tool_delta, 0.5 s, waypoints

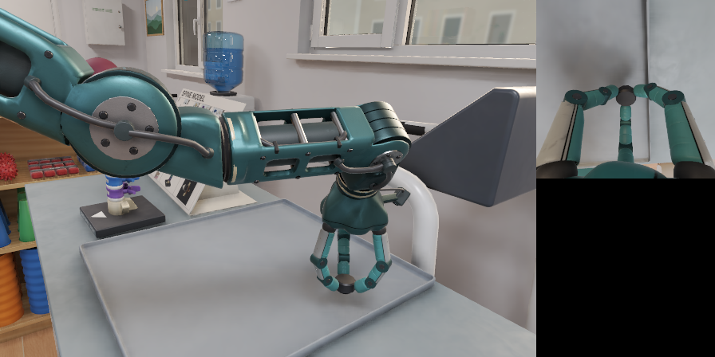R 130 313 485, 1 100 0, -6 0 -100, 28, tips 0 -21 152, 19 11 152, -19 11 152. Base. Camera 1231, 1 31 95, 100 -4 0

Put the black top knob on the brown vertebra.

R501501378500500500485t500503499i496497498m504498499 B500500500
